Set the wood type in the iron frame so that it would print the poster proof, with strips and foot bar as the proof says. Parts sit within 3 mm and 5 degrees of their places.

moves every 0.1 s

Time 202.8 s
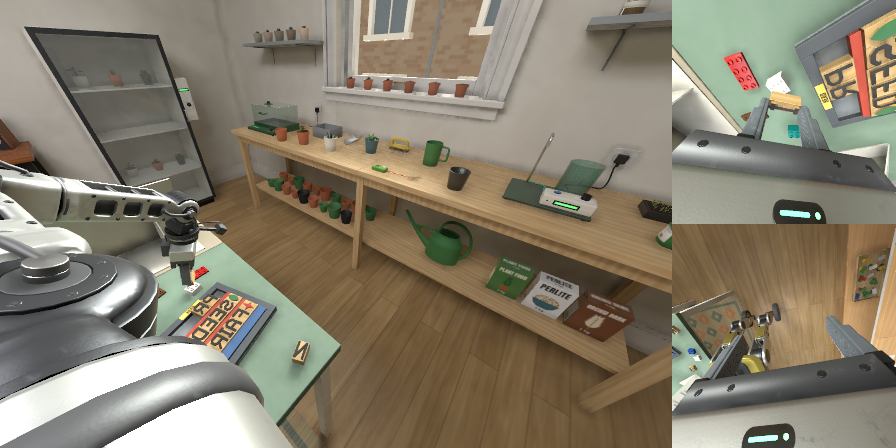C536 R610536225500600500577500436110e600500157 L398620350477596488548501412041e394527300 E540536

L521501451499456499500
L520503454499460499500
L517505460499465500500e494496485
L513507470500473500500
L510508481500482499500
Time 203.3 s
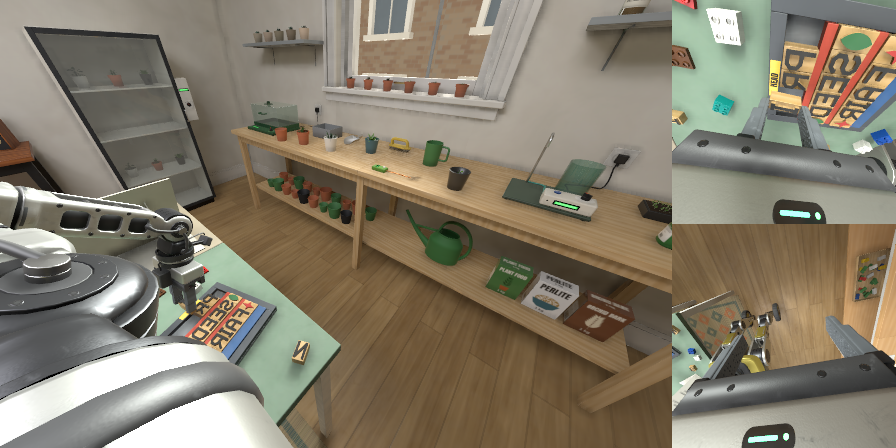C536 R610536225500600500577500436110e600500157 L407622330488597477590501456041e390524292 E540536

L505507490499490499500
L501506496
L500503499500499500500
L500501500
hold
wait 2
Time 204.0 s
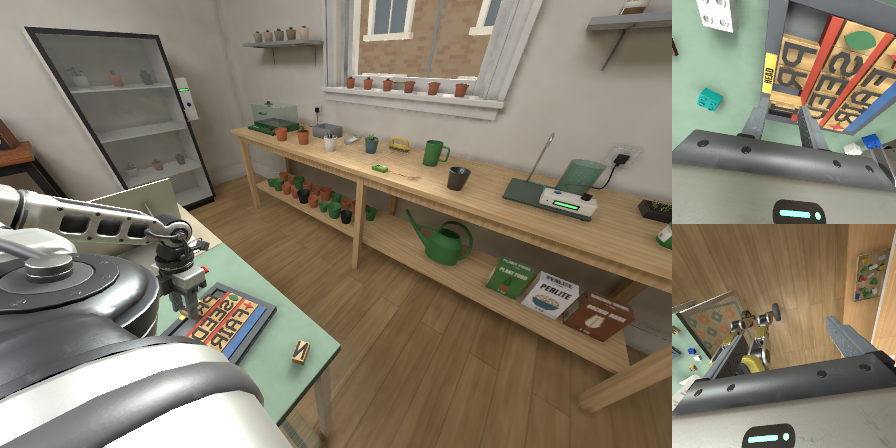C536 R610536225500600500577500436110e600500157 L408624328490597476592500462041e390524292 E540536

L500506501
L500511501
L501510501
L501505501
L502502502
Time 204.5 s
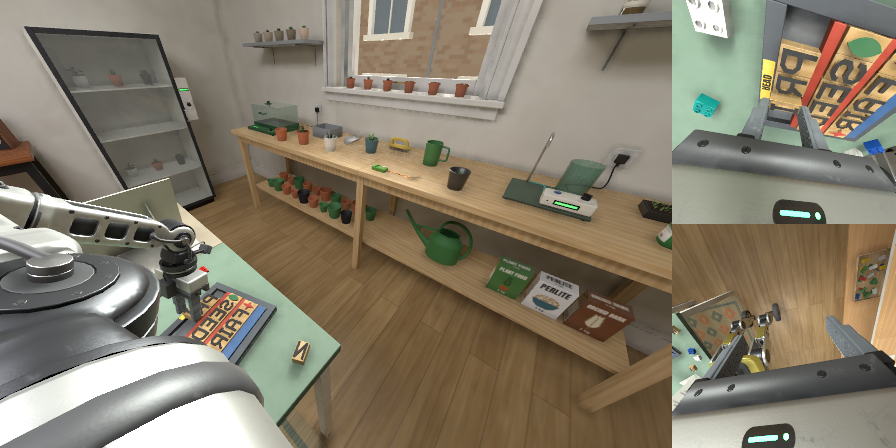C536 R610536225500600500577500436110e600500157 L408628329490597476592500462041e391525295 E540536

L503501502
L503502502
L501504501
L499506500
L499507500
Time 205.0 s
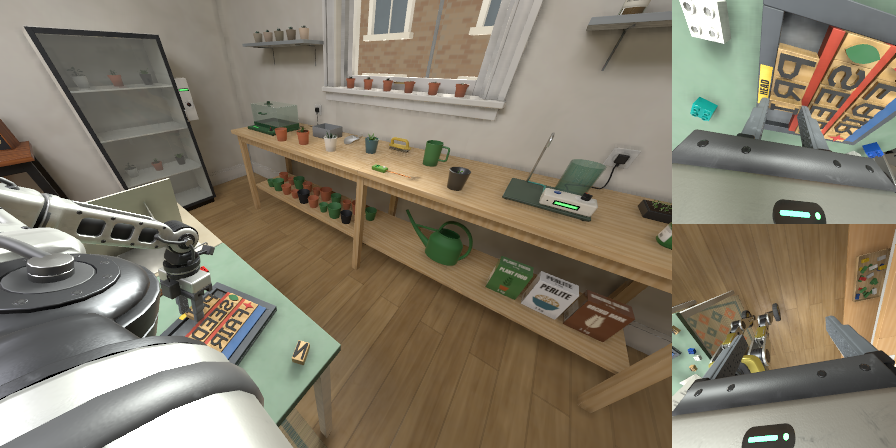C536 R610536225500600500577500436110e600500157 L409629330490597476592500462041e392526297 E540536

hold
L500502500
hold
hold
hold
L500500500500500500514
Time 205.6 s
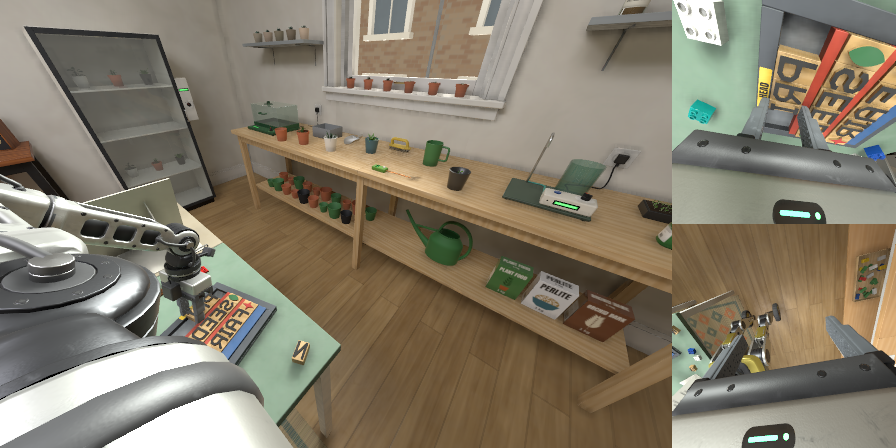C536 R610536225500600500577500436110e600500157 L409631330490597476592500462041e392526297 E540536

L500500500500500500504
L501498499
L501494499
L502488500500502500500
L505483502500504500500
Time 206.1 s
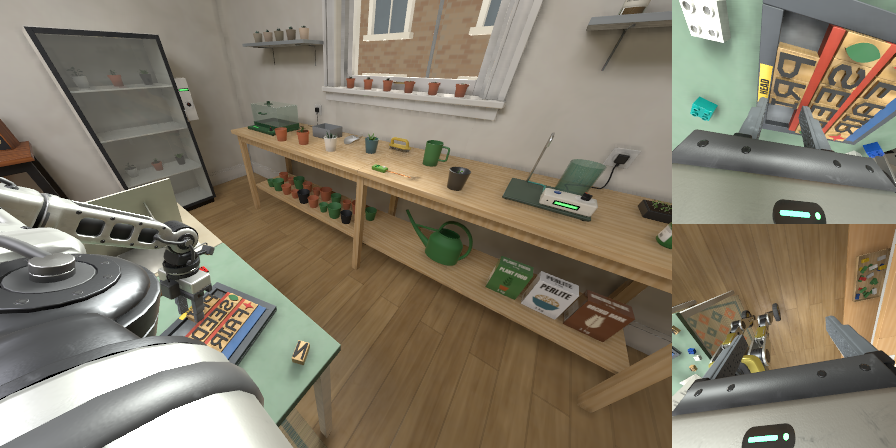C536 R610536225500600500577500436110e600500157 L409628330490597476592500461045e392525296 E540536

L512481504501508500500
L521482507502514499500
L531487511503522498505e501504504
L540494515504528497500e505509513
L547499517504531496500e509510521
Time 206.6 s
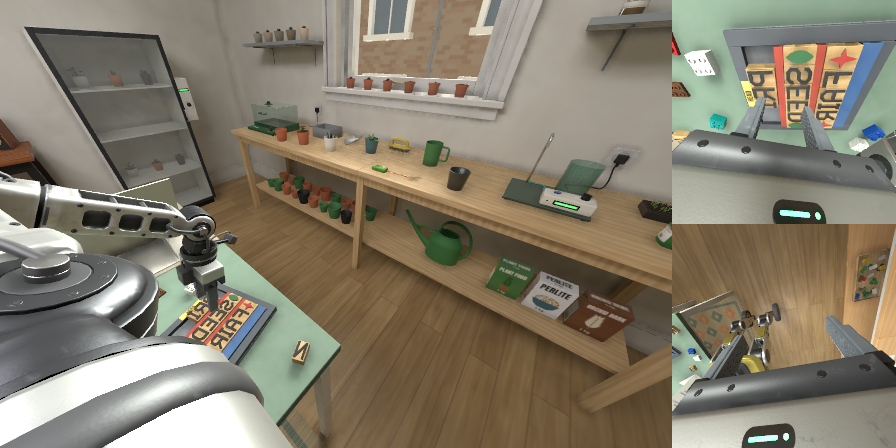C536 R610536225500600500577500436110e600500157 L422620335486598485575500434050e392526297 E540536

L550500517504533495500e511512523
L551500517504534494500
L551501517503534494500
L551501516502534494500
L550501516501533493505
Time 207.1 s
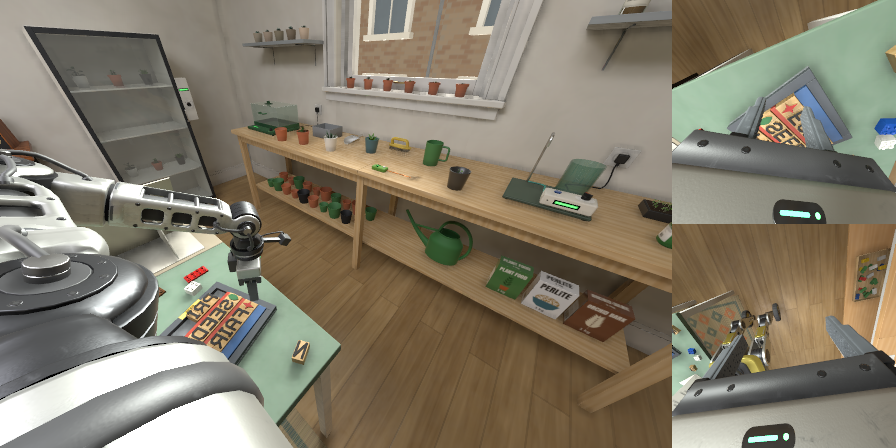C536 R610535225500600500577500436110e600500157 L447620343490599497528500404050e400532311 E540536

L547500514500531494503
L540500512500527495500
L530500509500520496500
L520500506500513497500
L512499504500507498500
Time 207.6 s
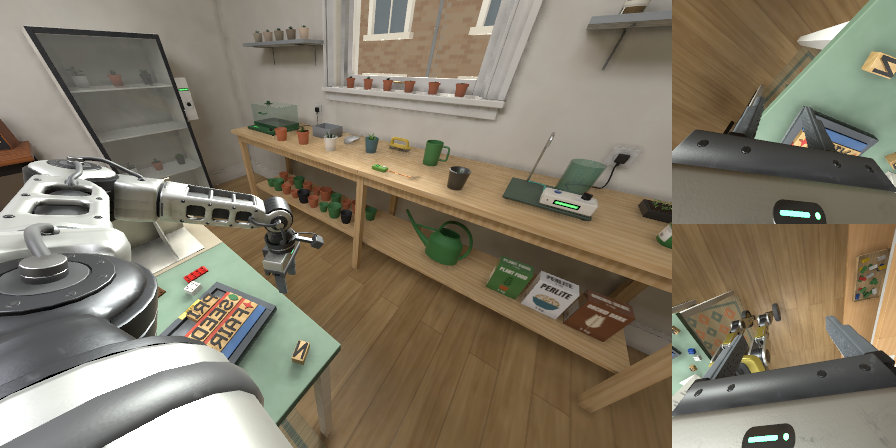C536 R610535225500600500577500436110e600500157 L468620349499600500479500402053e409538320 E540536

L505499502500503499504
L501500500
L499500500500500500497
hold
L500500500
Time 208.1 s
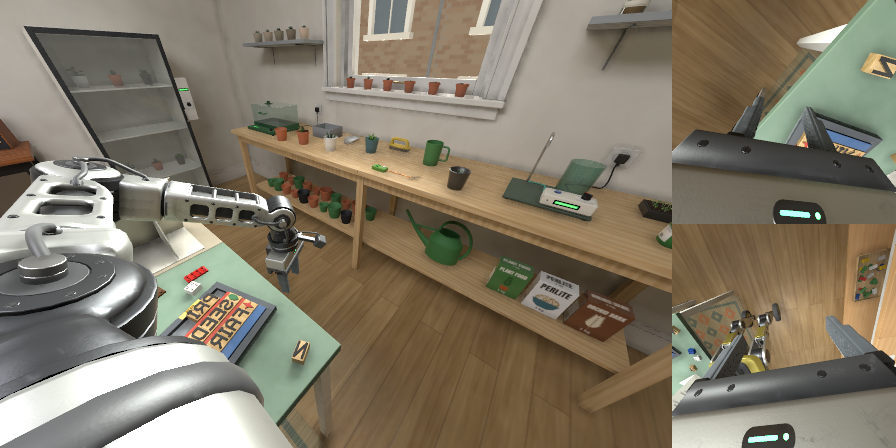C536 R610535225500600500577500436110e600500157 L469620350500600500476500403054e409538321 E540536

hold
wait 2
B497500500
B489500500
B477500500
B465500500
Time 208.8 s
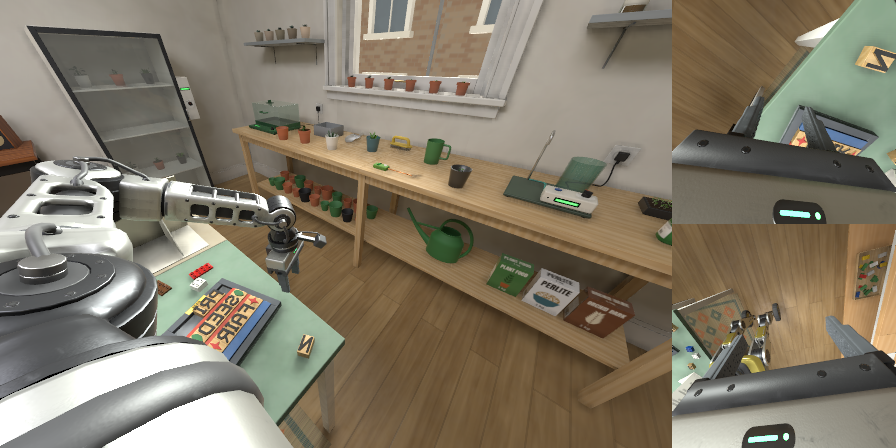C536 R610535225500600500577500436110e601500158 L469620350499600500476500403054e410538322 E540536

B454500500
B446500500
B440500500
B436500500
B434500500
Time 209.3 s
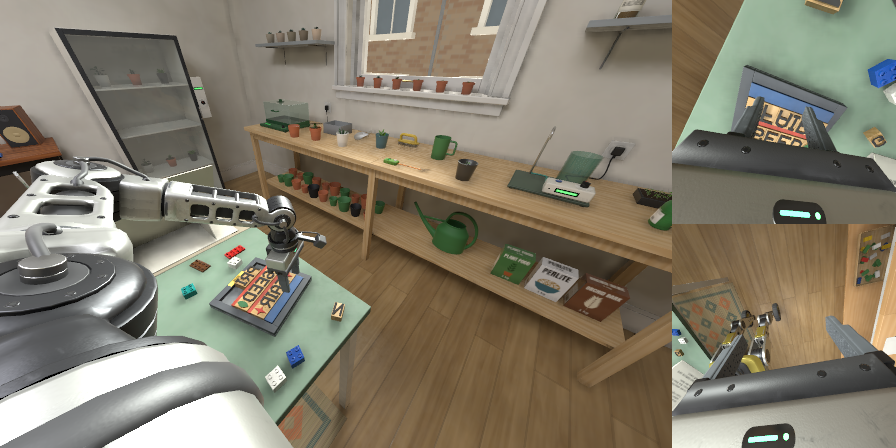C536 R610535225500600500577500436110e602500160 L469620350500600500476500403054e412538323 E540536

B434500499
B438500499
B443500500
B451500500
B460500500
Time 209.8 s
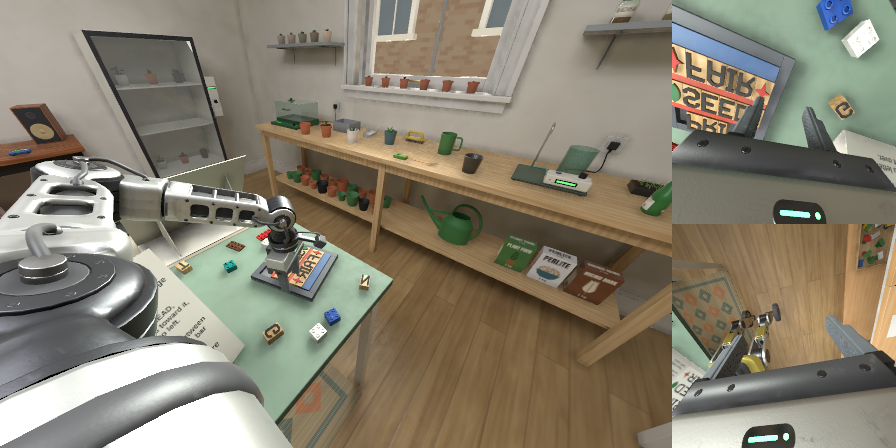C536 R610535225500600500577500436110e601500159 L470620350500600500476500403054e411538323 E540536

B471500500
B482500500
hold
hold
hold
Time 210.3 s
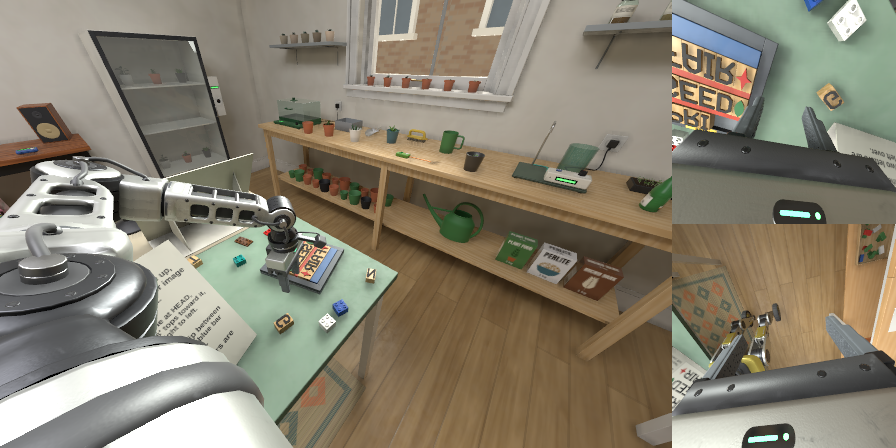C536 R610535225500600500577500436110e600500157 L470620350500600500476500403054e409538321 E540536

hold
hold
hold
hold
L505500502
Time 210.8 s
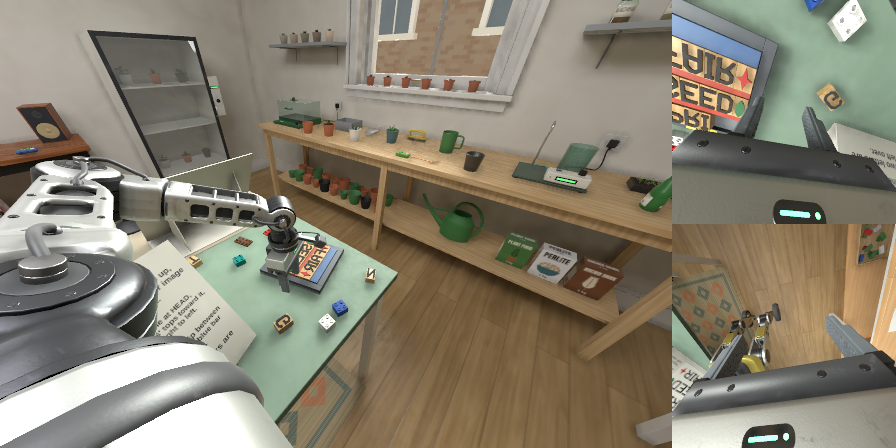C536 R610535225500600500577500436110e600500157 L470620350500600500476500403054e409538321 E540536

L512500503
L522500506
L531500510
L540500513
L547500515
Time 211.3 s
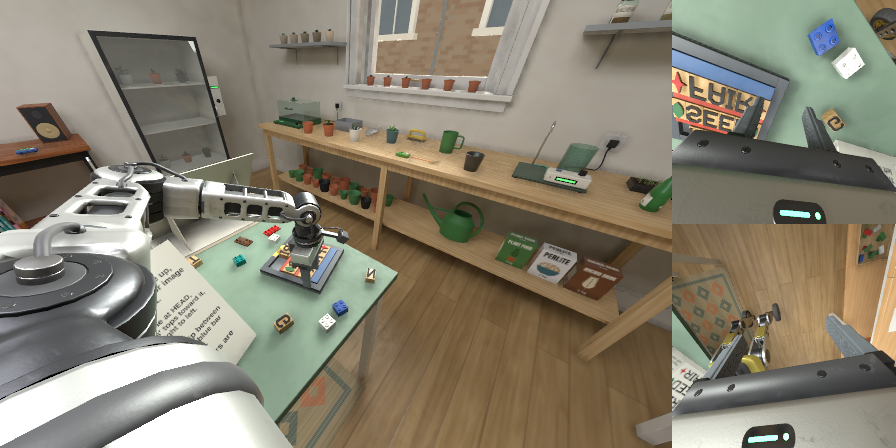C536 R610535225500600500577500436110e600500157 L485620355500600500476500403054e420543328 E540536

L550500516
L550499516
L550499515
L550500515
L549501515
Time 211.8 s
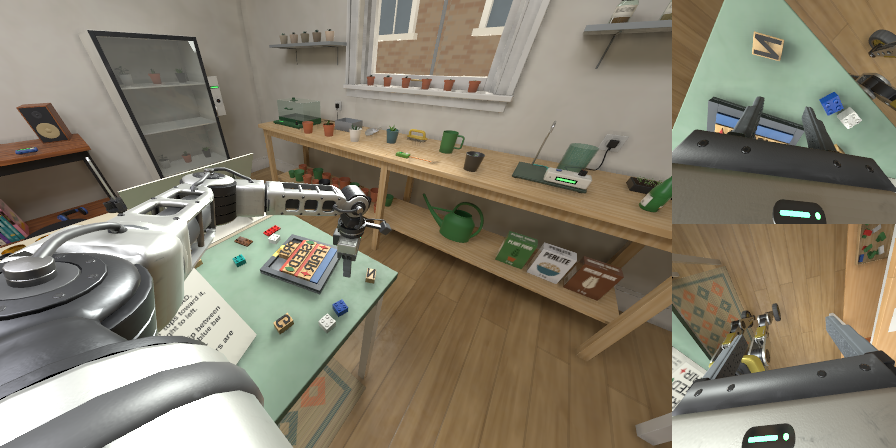C536 R610535225500600500577500436110e600500157 L512620363499600500476500403054e444549337 E540536

L545503513e547503505
L536507510
L527510509
L516513505
L508513503
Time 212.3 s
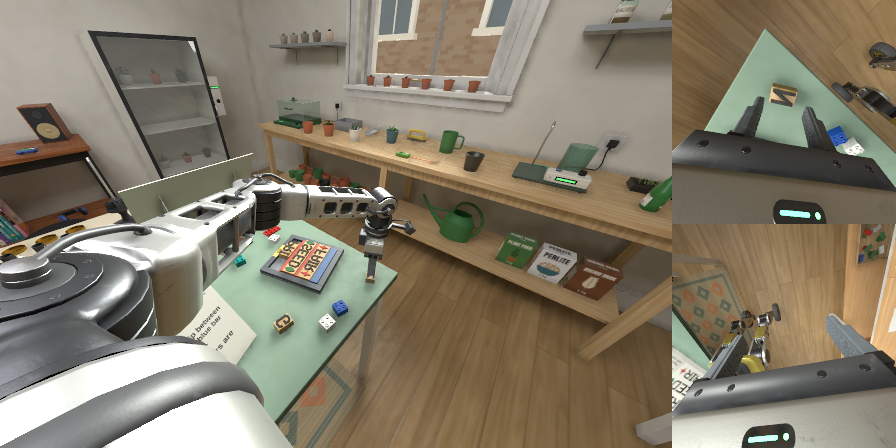C536 R610536225500600500577500436110e600500157 L527625368499600500476500403054e464552338 E540536

L502511501
L500508500
hold
hold
L500500500
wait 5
L501500501
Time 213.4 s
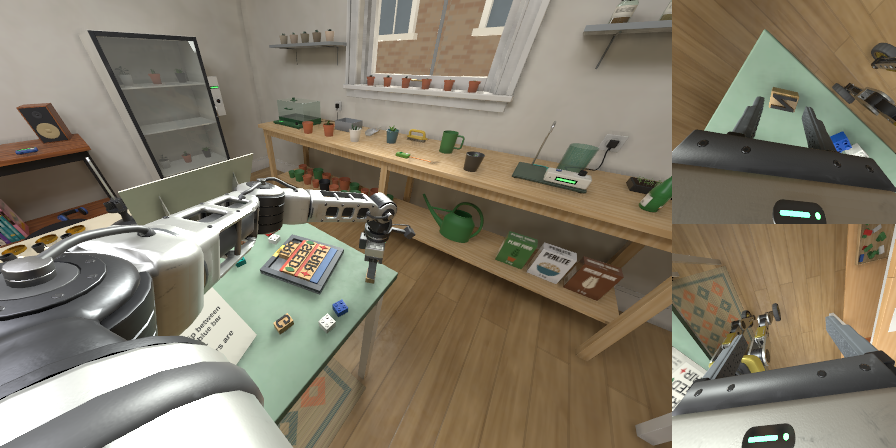C536 R610536225500600500577500436110e600500157 L527628368500600500476500403054e465554337 E540536

hold
L500500500
hold
L499501500500500500497
L499506500500500500507
L499511501
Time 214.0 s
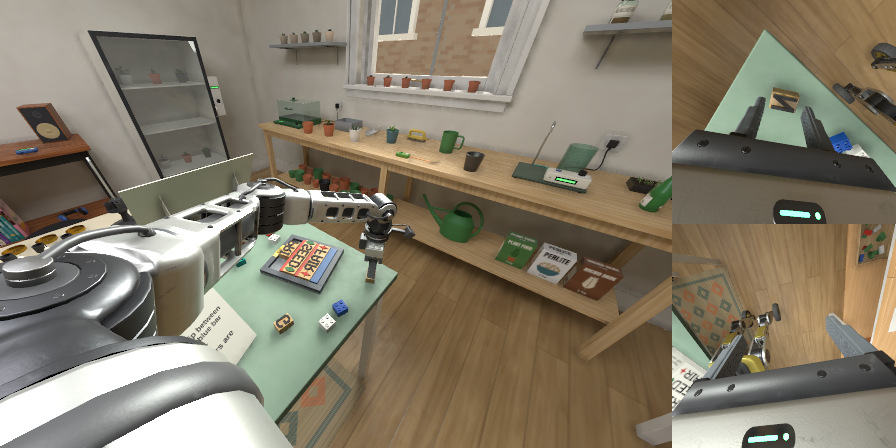C536 R610536225500600500577500436110e600500157 L527629368500600500476500403051e465554337 E540536

L500512500
L500511500
L500509500
L500507500
hold
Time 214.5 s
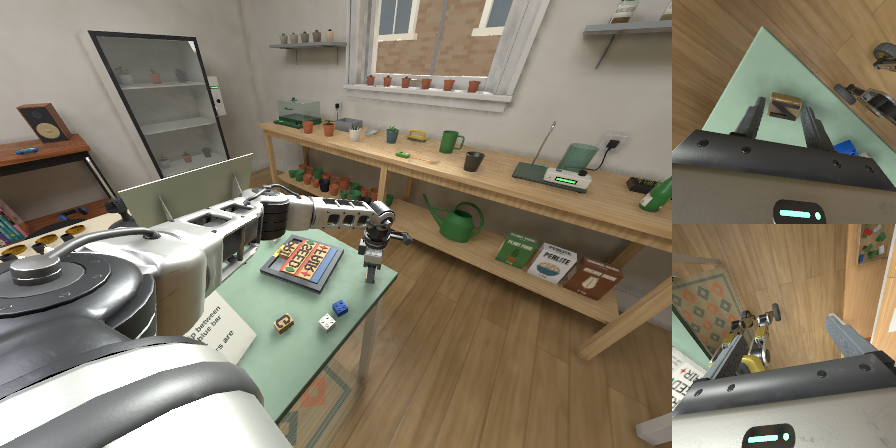C536 R610536225500600500577500436110e600500157 L527634368500600500476500403051e467556336 E540536

hold
L500500500500500500460
L500500500500500500460
L500500500500500500460
hold
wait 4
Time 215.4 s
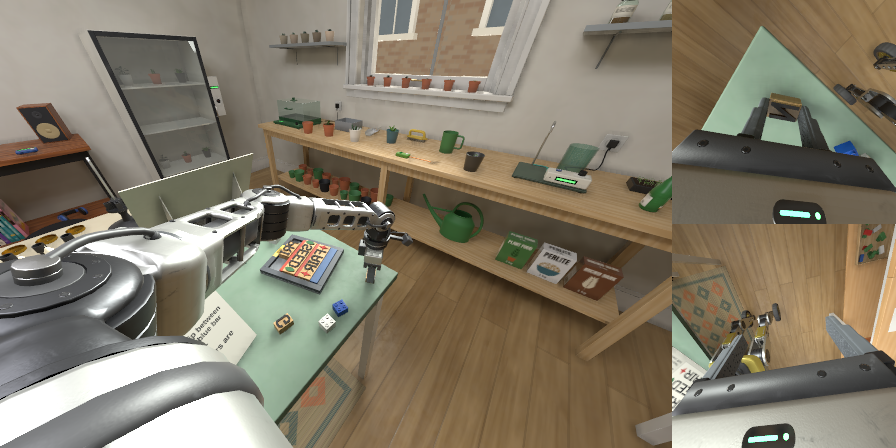C536 R610536225500600500577500436110e600500157 L527634368500600500476500403041e467557336 E540536

L500495500
L500490500
L499482501500499500500
L497477501500498500500
L489475502500494500500
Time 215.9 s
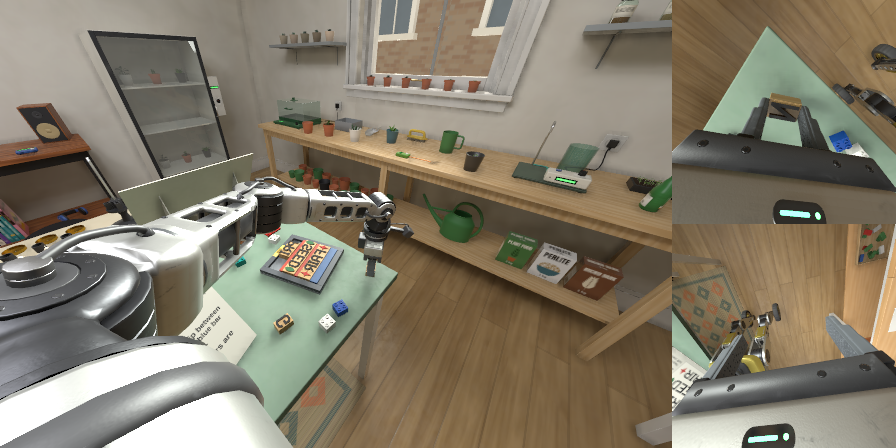C536 R610536225500600500577500436110e600500157 L526626368500600501478500402041e464553337 E540536

L479478503500489500500
L466485507500482500500
L457492509499476500500
L451497509499473500500
L448499509500472500500
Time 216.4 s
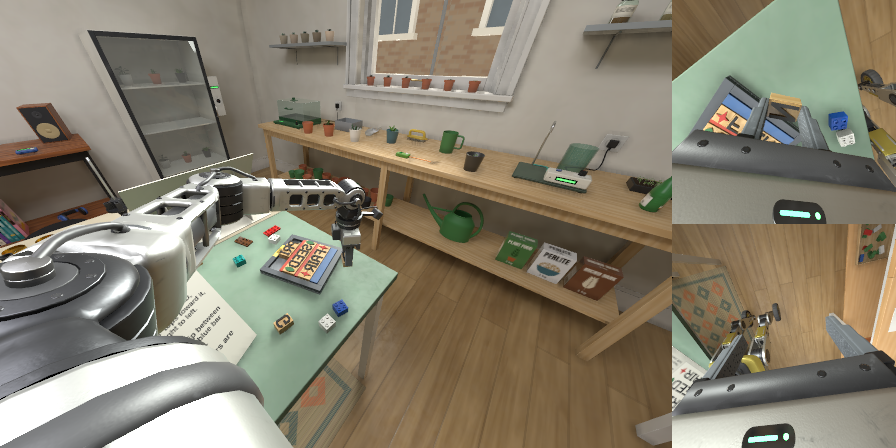C536 R610536225500600500577500436110e600500157 L505620372500600500518500402041e447549337 E540536

L447500510500471500500
L446500511500471500500
L448500511500471500500
L448500510500471501500
L448500510500471501500
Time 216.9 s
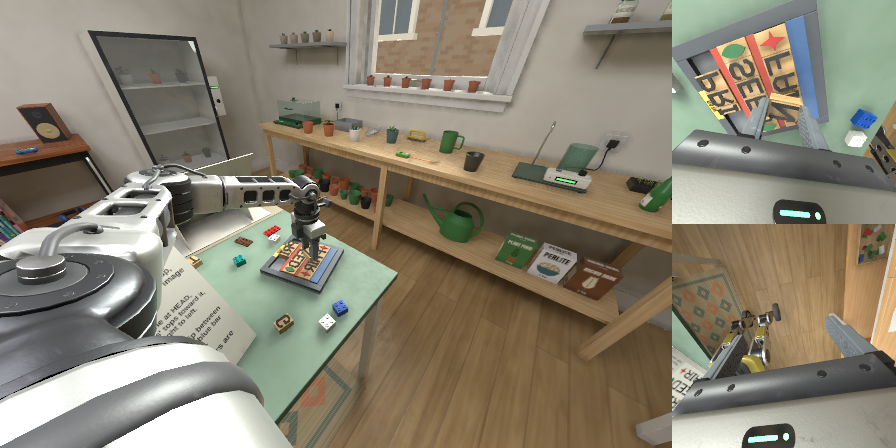C536 R610536225500600500577500436110e600500157 L477620378499600500566500425041e427546332 E540536

L448500509500471500500
L451501509500473500500
L457503508500477500500
L469506506500483500500
L479507504500488500500
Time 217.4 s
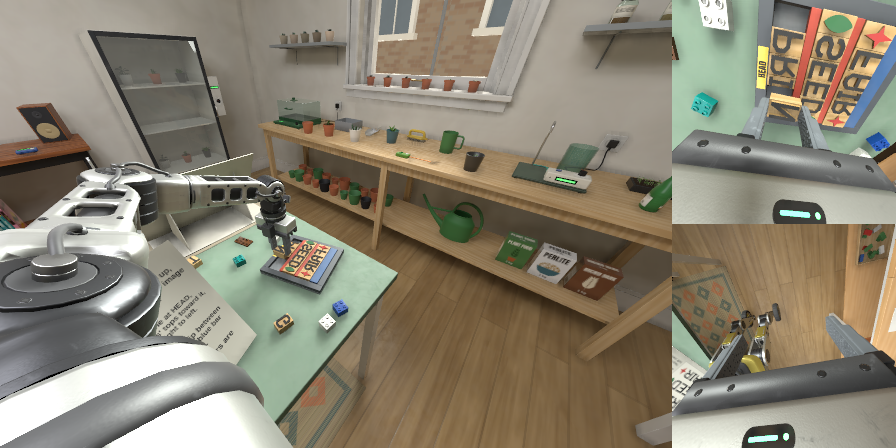C536 R610536225500600500577500436110e600500157 L455622381500600500591500458041e417543326 E540536

L489507502
L496506501500498500500
L500504500
hold
hold
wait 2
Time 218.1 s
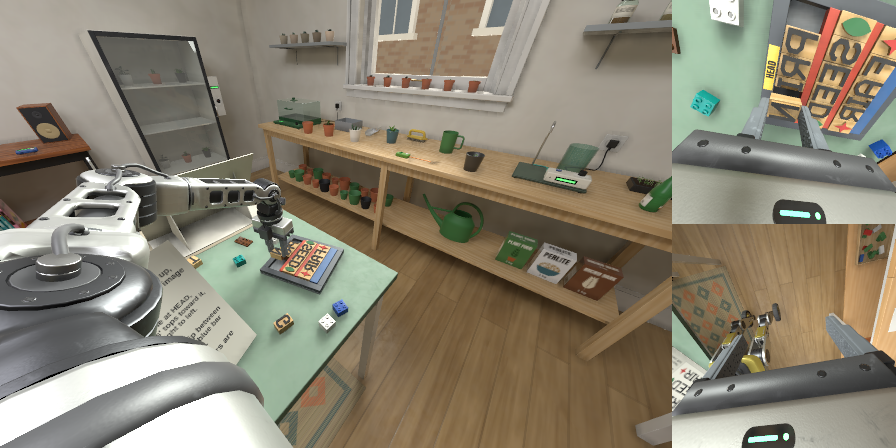C536 R610536225500600500577500436110e600500157 L453624382500600500592500462041e416543326 E540536

L501502500
L502504501499500501500
L501507500
L500509500
L501508500
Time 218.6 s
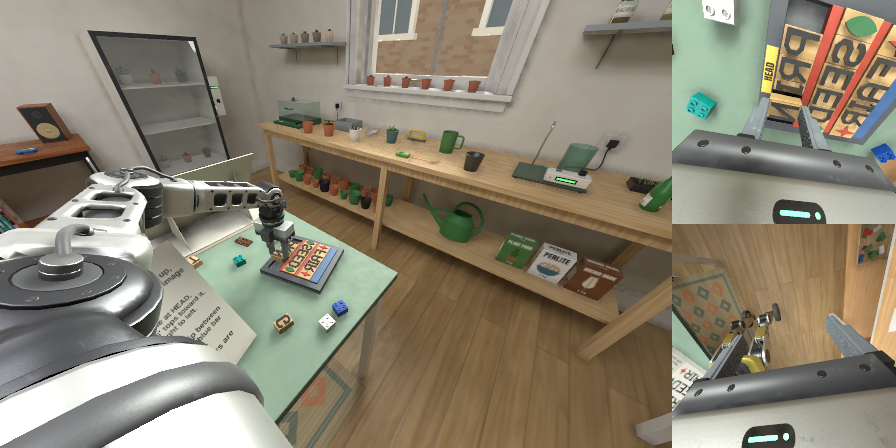C536 R610536225500600500577500436110e600500157 L454627382499600499592501462041e418544327 E540536

L502505500
L502503501
L502502501
L502502501
L501504500
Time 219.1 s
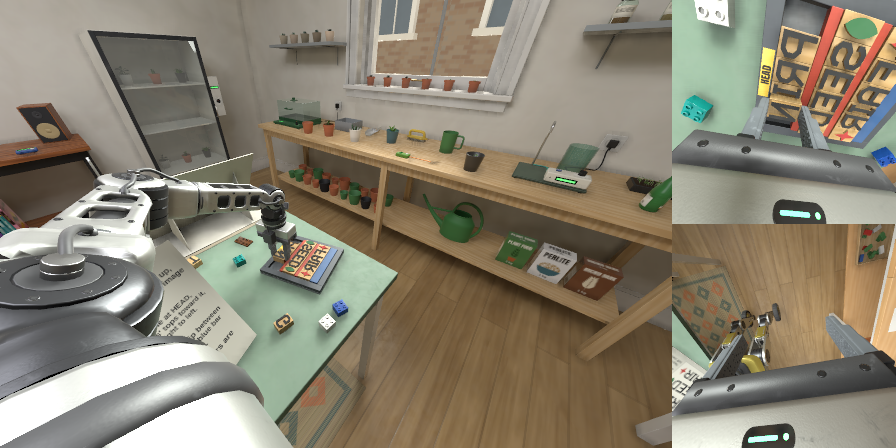C536 R610536225500600500577500436110e600500157 L455629382499600499592501462041e419545327 E540536

L500505500
L500505500
L500503501
L500502500
hold
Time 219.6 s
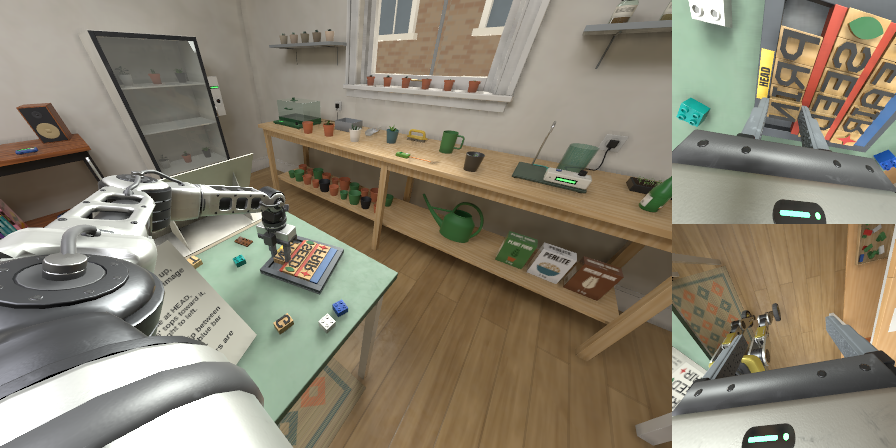C536 R610536225500600500577500436110e600500157 L455631382499600499592501462041e420546327 E540536

hold
hold
L500500500500500500514
L500500500500500500504
L500497500
L502493500
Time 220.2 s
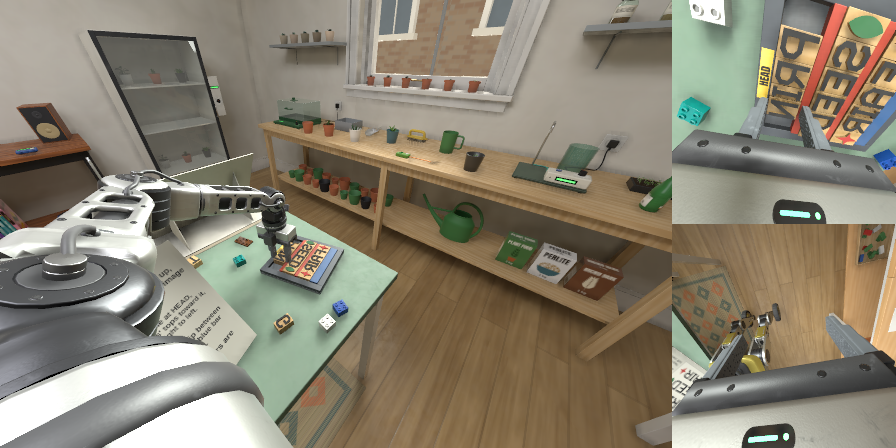C536 R610536225500600500577500436110e600500157 L455630382499600499592501461045e420546327 E540536

L500486498500498500500
L501481493500496500500
L503480483500490500500
L506482472500483500500
L509487461500477500505
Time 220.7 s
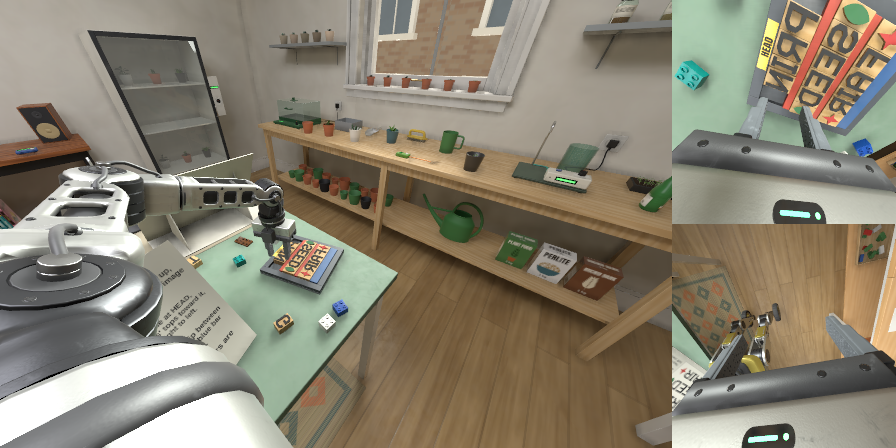C536 R610536225500600500577500436110e600500157 L457621373499600499598501480045e413541324 E540536

L511494452500471499500
L512500446500467499500
L513501444500466500500
L513501444500466500500
L512501445500467500500
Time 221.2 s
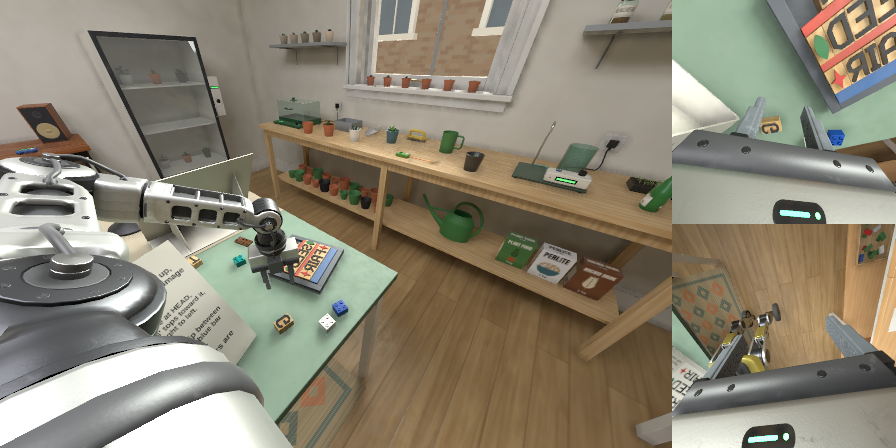C536 R610536225500600500577500436110e600500157 L463620345500600501593500538050e405535316 E540536

L510504451499470500504
L509508460499475500500
L507511471500482500500
L504514482500490500500
L501514491499495500500
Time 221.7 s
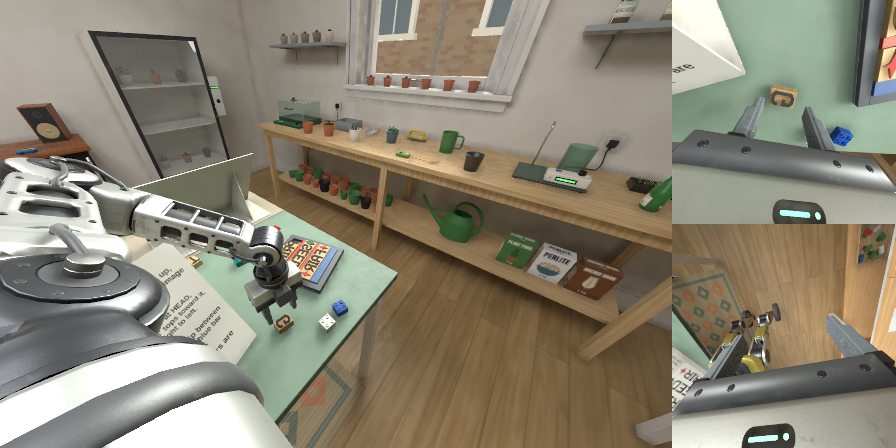C536 R610536225500600500577500436110e600500157 L467625328499600500575500566054e404536316 E540536

L501511498
L500506500
hold
hold
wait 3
L499506501500500500497
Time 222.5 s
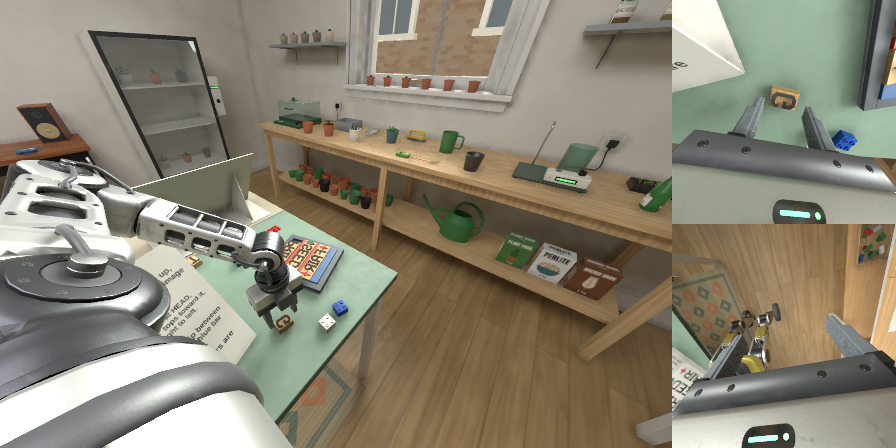C536 R610536225500600500577500436110e600500157 L467628328500600500574500567054e405537317 E540536

L499512501500500500507
L499513500
L500511500
L500509500
L500506500
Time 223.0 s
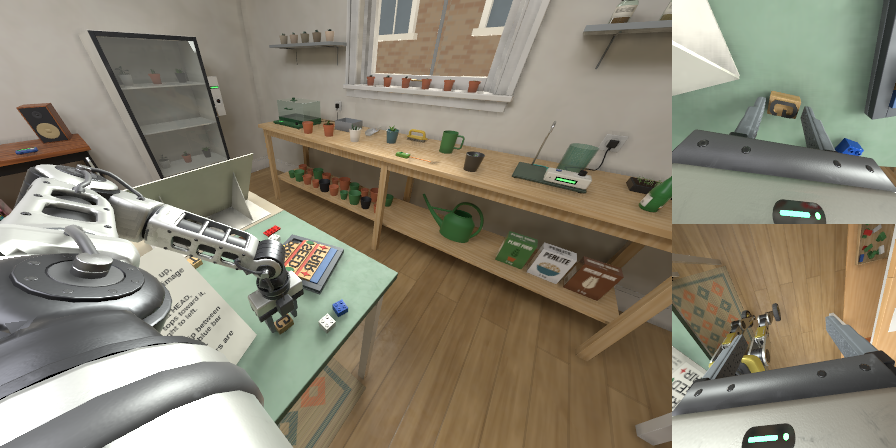C536 R610536225500600500577500436110e600500157 L467633328500600500574500567051e407540318 E540536

L500503500
L500501500
hold
L500500500500500500460
L500500500500500500460
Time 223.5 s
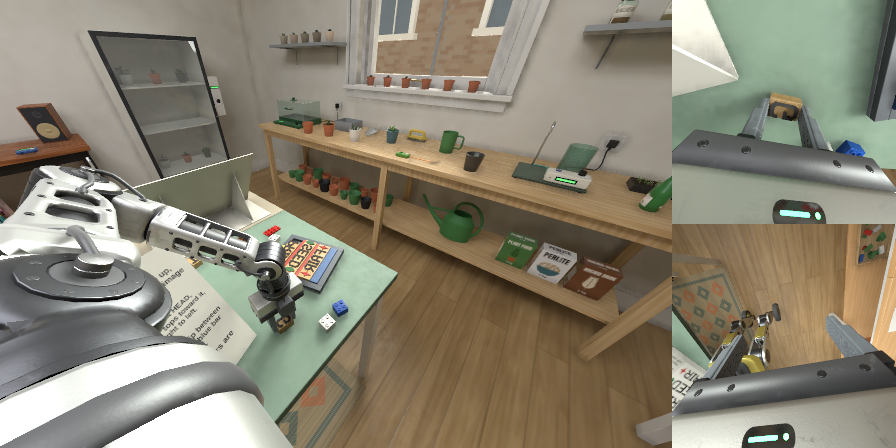C536 R610536225500600500577500436110e600500157 L467634328500600500574501567041e407540318 E540536

L500500500500500500460
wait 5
L500497500
L500493500
L500486501
L500480501500501500500
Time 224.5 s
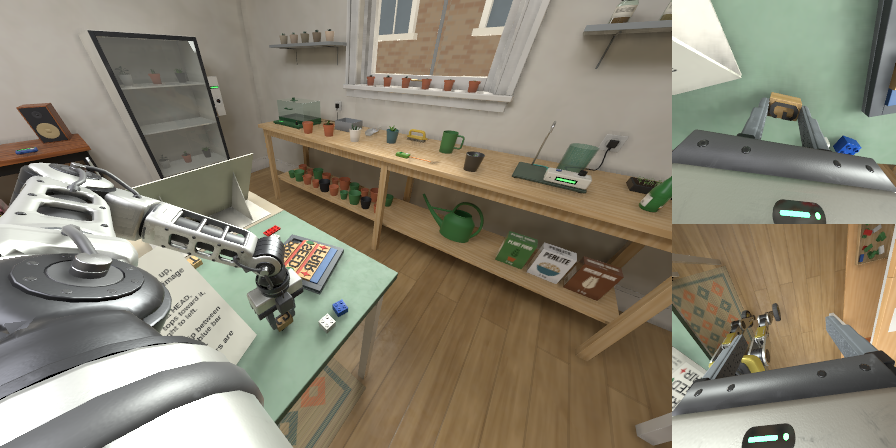C536 R610536225500600500577500436110e600500157 L467630329500600500574500567041e406539318 E540536

L499477504500503500500
L497477509500506500500
L493481520500514500500
L490488530500522500500
L486494541500529500500
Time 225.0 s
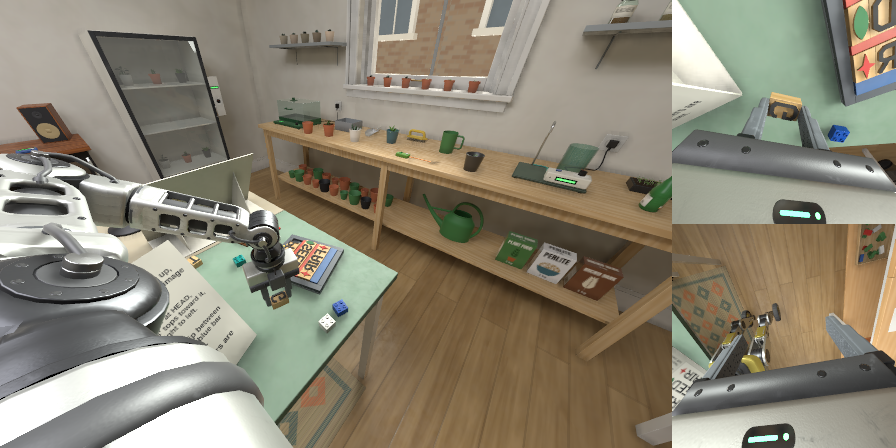C536 R610536225500600500577500436110e600500157 L464621336500600500586500551041e403534315 E540536

L483497549500534500500
L482499553500537500500
L483501554501537500500
L483503550501535500500
L485504544501532500500
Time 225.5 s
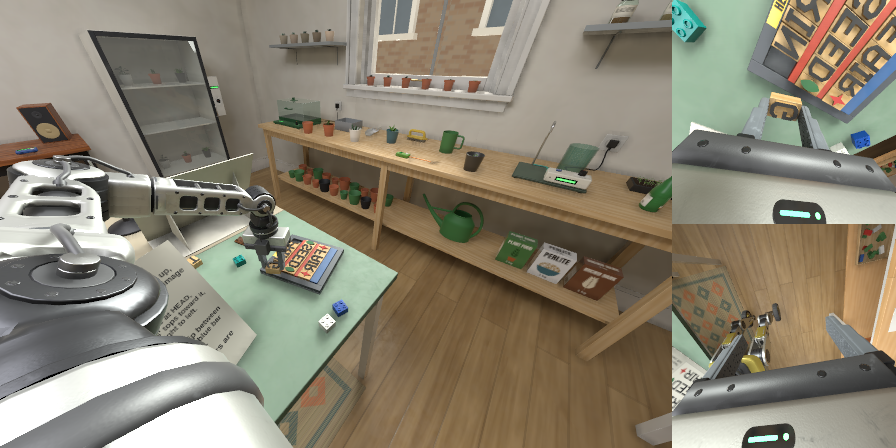C536 R610536225500600500577500436110e600500157 L454621366500600500599500484041e406537318 E540536

L488505534500526500500
L492507524500518500500e510505510
L496508513501510500500
L499506505
hold
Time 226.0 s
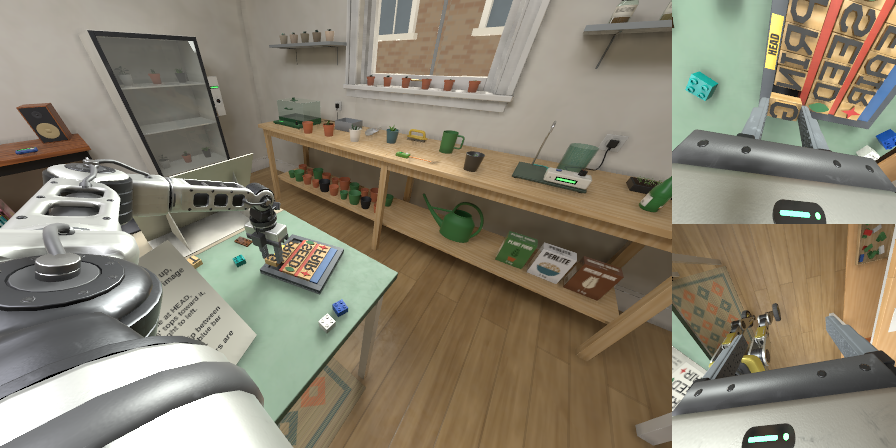C536 R610535225500600500577500436110e600500157 L451624374500600500592500462041e411540322 E540536

hold
hold
L500500500
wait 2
L500506500
L500512501
L501512502
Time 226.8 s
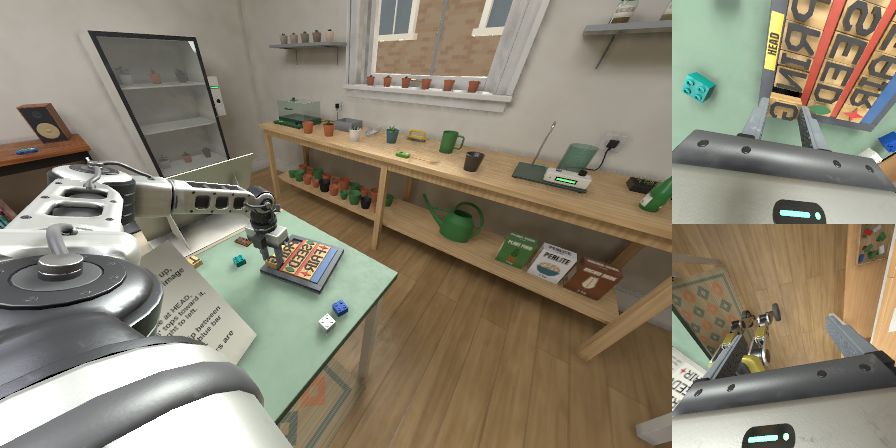C536 R610536225500600500577500436110e600500157 L451627374500600500592500462041e412541322 E540536

L501507502500500501500
L503502502
L504501503
L503502503
L501504501
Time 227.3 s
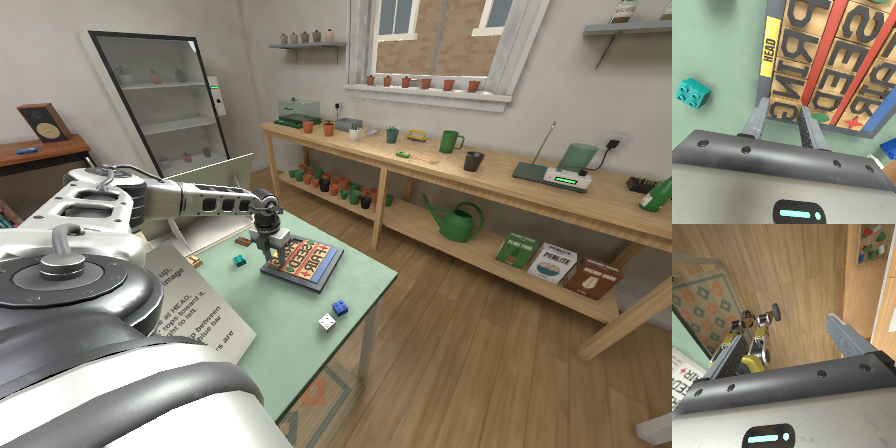C536 R610536225500600500577500436110e600500157 L452629376499600500592501462041e414542324 E540536

L500505500
L499505500
L499504500
hold
hold
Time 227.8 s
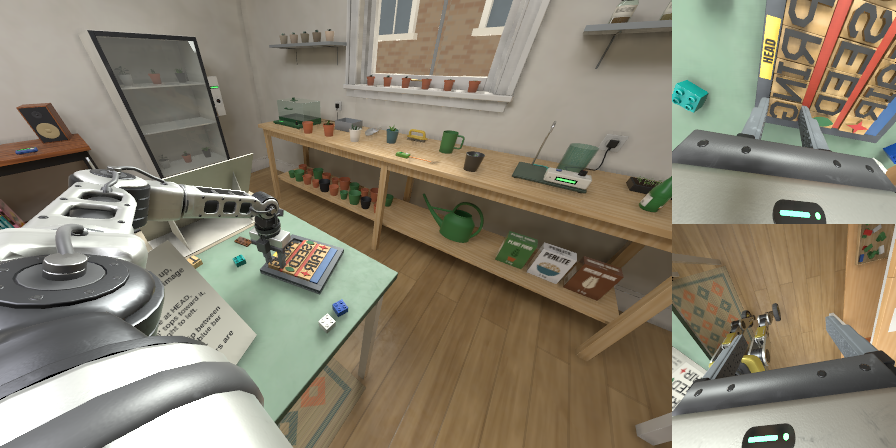C536 R610535225500600500577500436110e600500157 L452631376499600500592501462041e414543324 E540536

hold
L500500500500500500514
L500500500500500500504
L500497500
L503493499
L498487499
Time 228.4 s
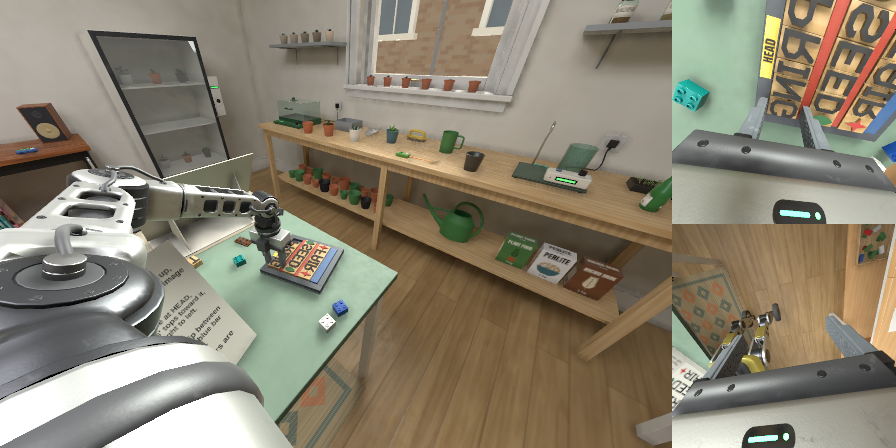C536 R610536225500600500577500436110e600500157 L452630376499600500592501462045e414542324 E540536

L494481498500498500500
L486480494500495499500
L477482488501492499500
L466487483501488500500
L457494479502485500500
